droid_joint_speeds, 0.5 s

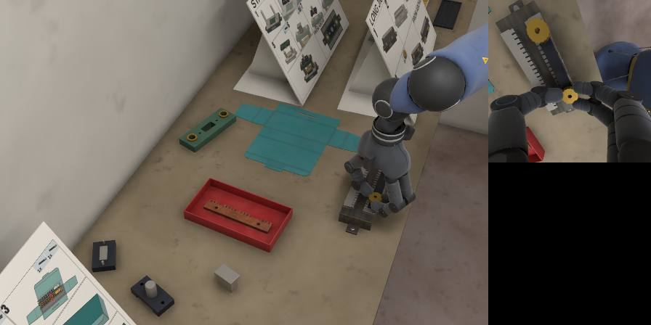R joints 148 37 -109 131 -74 46 9, 493 -137 44, 0 0 -100, -99 13 0, 14, tips 0 -22 158, 15 14 159, -15 15 160. Torso joints 237. Base. Camera 86 670 987, 50 -52 -69, -73 -69 -1

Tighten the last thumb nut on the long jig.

[0.08, -0.02, -0.10, 0.00, 0.09, 0.01, 0.43, 1.00, 0.000, 0.000, 0.000, 0.000, 0.000, 0.000, 0.000, 0.000, 0.000, 0.000, 0.000, 0.000, 0.000]
